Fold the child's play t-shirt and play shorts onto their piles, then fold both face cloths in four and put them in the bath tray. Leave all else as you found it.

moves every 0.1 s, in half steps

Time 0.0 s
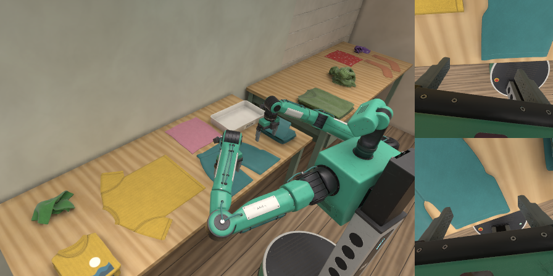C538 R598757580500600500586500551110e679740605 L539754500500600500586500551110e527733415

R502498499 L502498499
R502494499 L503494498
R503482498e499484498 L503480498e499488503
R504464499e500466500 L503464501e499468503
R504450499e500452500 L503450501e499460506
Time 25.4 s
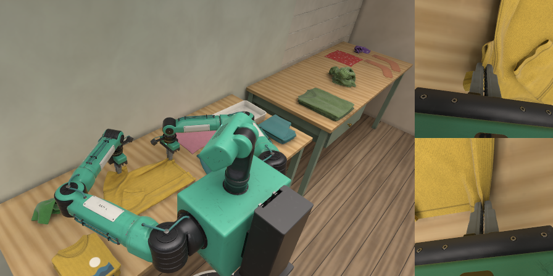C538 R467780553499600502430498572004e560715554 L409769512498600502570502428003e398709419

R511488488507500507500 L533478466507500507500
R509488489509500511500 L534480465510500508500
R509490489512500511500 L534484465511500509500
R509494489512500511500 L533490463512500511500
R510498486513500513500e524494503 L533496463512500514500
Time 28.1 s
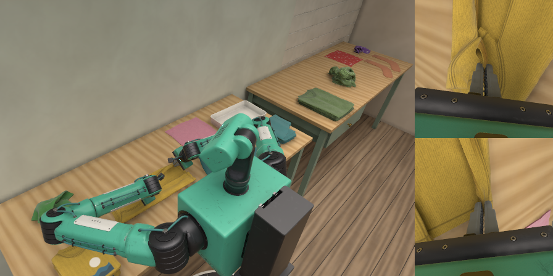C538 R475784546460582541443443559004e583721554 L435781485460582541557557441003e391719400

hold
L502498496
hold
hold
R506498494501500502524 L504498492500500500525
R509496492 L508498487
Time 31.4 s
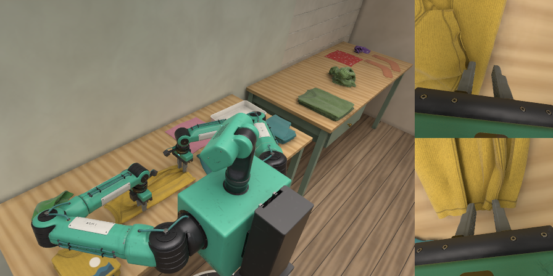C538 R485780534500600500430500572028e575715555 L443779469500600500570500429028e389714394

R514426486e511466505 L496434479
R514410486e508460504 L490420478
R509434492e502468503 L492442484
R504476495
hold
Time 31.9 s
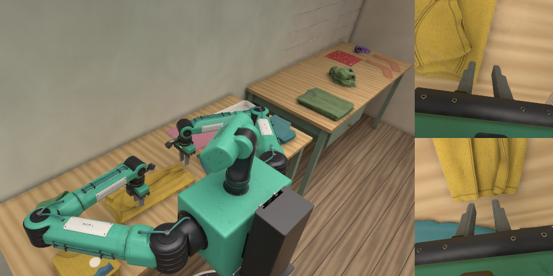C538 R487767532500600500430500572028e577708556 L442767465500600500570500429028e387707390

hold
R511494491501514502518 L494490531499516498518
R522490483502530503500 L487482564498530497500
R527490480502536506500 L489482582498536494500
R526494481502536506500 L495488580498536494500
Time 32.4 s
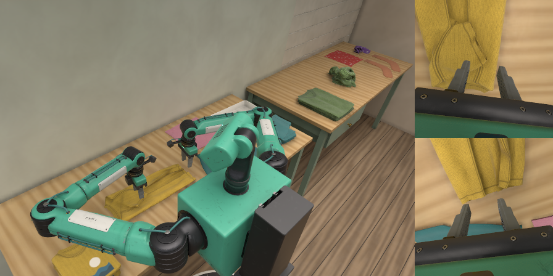C538 R491765530498600501443498582046e581708556 L439765476503600498557497418046e389706398

R523494480503538505500 L496490577499536496500
R521494481503536505500 L497490572499536496500
R518496481501536504500 L502490568499538496500
R516498484501536504500 L508488567498536497500
R513498487503536505500 L513492563498536497500
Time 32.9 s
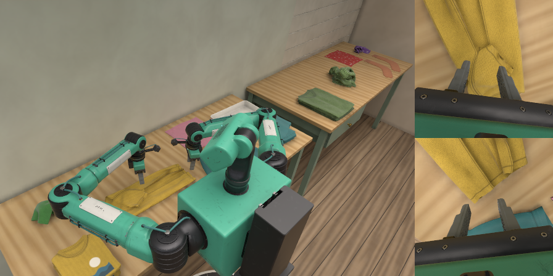C538 R496765526494600504474494596046e586709555 L440762496506600494526493404046e396706415

R511498488503536505500 L517496558499536496500
R507498488501536504500 L524500554501536494500
R505498489499536506500e503498501 L533500553501536494500e538500554
R503500493499536506500 L540502553501536494500e542498559
R503502493499536506500 L545504554504536495500
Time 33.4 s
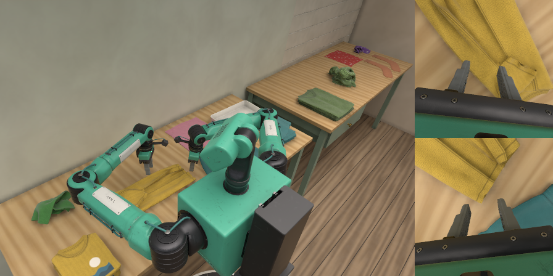C538 R498765523491599508511493599046e588709555 L448763513509599491489492401046e405706430

R501506490499536506500 L549508559504536495500
R498506489499536506500 L549510563504536495500
R496508491499536506500 L550514565501536494500
R496510491499536506500 L550516561501536494500
R498512489499536506500 L549518556503536493500
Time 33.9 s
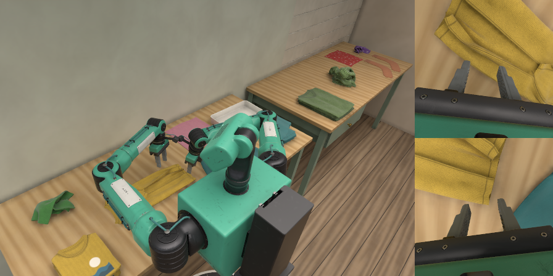C538 R497768522489599510543496590046e587712555 L461767529511599488457494410046e421709446

R498516489499536506500 L549518552504536495500e570504552
R496518491499536506500 L548522547504536495500
R494522492499536506500 L544526541504534495500
R491540494499532506500 L539548527504530495500
R488554496498524504500e487528494 L532562515503526498500
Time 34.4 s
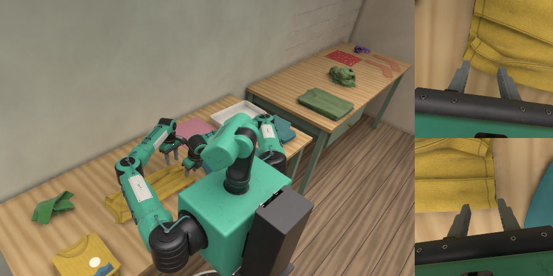C538 R496776520488598512569499573046e585718554 L473776540512598487432499427046e438712457

R491540497498514501500e492516498 L518544505503516498500
L507516500
hold
hold
hold
hold
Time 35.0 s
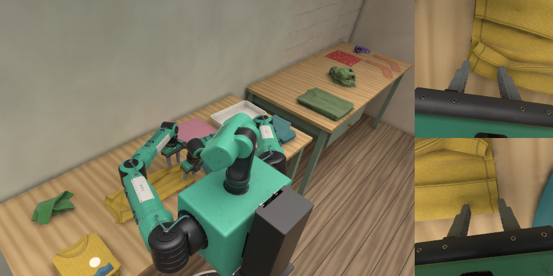C538 R495779520488599512572500570046e584720554 L474780541512598488428500430046e441716458

R501506497 L499504498
R501512497 L500510500
R501514497 L500512500
R501514497 L500512500
R502516496 L499512498
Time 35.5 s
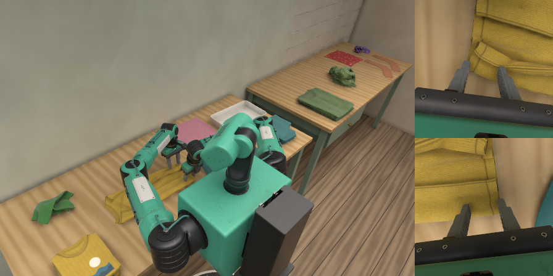C538 R495782520488599512572500570046e584721553 L474782541512598487428500430046e442717459

R502516496 L499514498
R502516499 L497514499
R501516497 L497514499
R501510497
hold
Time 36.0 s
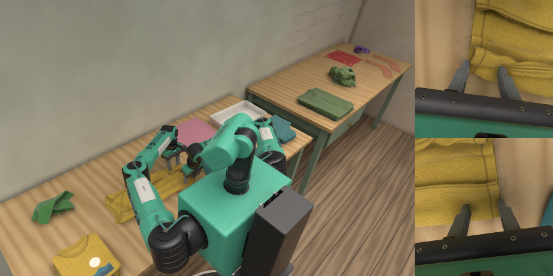C538 R495786520488598512572500570046e585723553 L474786542512598487428500430046e444719459

R501504497500500500500 L501504497
R501504497
R501504497500500500497 L501504497500500500497
L499504496
R499504496500500500497 L498504497500500500497
R499506496 L497504495
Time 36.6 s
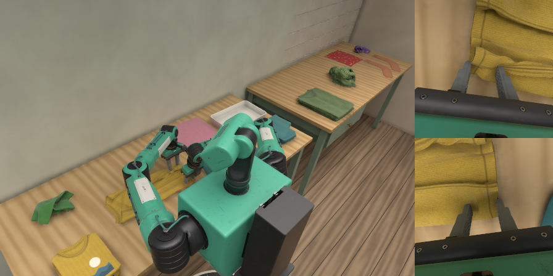C538 R495786520487598512572501570040e585723553 L474786542512598487428500430040e444719459

R499506496502500499497 L497504495502500499497
R498506494 L497504495
R498506494499500498497 L497504495500500500497
R500506493 L497504492
R500506493499500498497 L497504492500500500497
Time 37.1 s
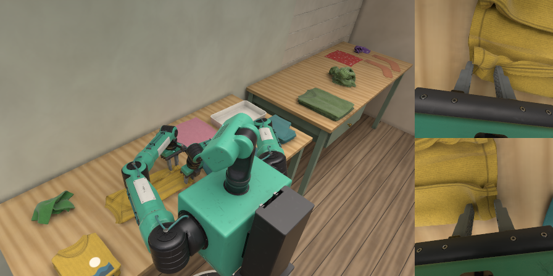C538 R494786519487598512572500570035e584723553 L473786541512598487428499430034e443719459

L496502493
R498504494500500500497 L496502493502500499497
R498504494 L496502491
R498504494500500500497 L497502492500500500497
R497506495 L498502494
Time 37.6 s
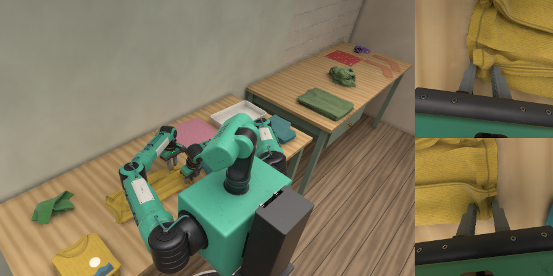C538 R494786518487598512572501570026e583724553 L472786540512599488428500430025e441719458

R498506497501500497497 L498502494500500500497
R498506494 L496502493
R498506494500500500497 L497502495500500500497
R498504494 L497502495
R498504494500500500497 L496502493500500500497
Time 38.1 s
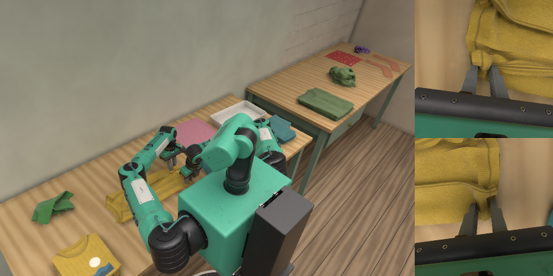C538 R493786518487598513572500570021e582724553 L472786540512599487428500430020e441719457

hold
R499506496499500498497 L496502493500498500497
R499506496 L496504493
R498506497500500500497 L497504495500500500497
R497506495 L497504495
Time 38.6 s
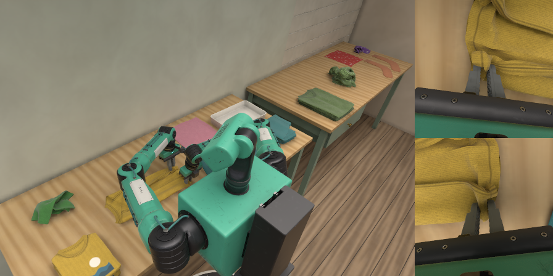C538 R493786517487598512572500570015e582724553 L471786539512599488429500430012e439719457

R498506497500500500497 L497504495499500498497
R498506497
L499504496500500500500
hold
hold
